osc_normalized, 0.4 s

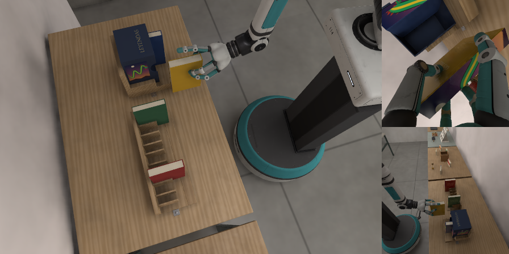R 633 -58 199, 92 12 -37, -13 99 0, 27, tips 0 -22 145, 89 -29 145, 11 18 144, -10 18 145, -89 -29 145. Base. Camera 724 473 1039, -6 -34 -94, -99 14 2

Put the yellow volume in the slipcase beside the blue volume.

[0.064, -0.515, 0.002, 0.003, -0.008, -0.010, 0.85, 0.000, 0.000, 0.000, 0.000, 0.000, 0.000, 0.007, -0.001, 0.000, -0.007, -0.001, 0.000, 0.000, 0.000, 0.000, 0.000, 0.000, 0.000]
